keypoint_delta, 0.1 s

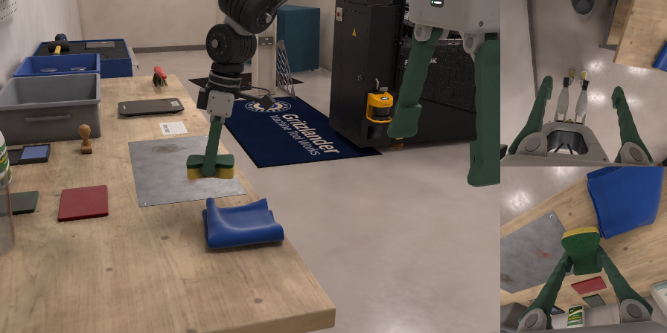R -87 390 985, -20 98 0, 1 1 -100, 43. L 189 175 482, 0 100 0, -27 0 96, 124. Camera 490, 0 37 93, 100 1 0

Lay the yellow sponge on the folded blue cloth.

R530500461496501489507500498 L500500500
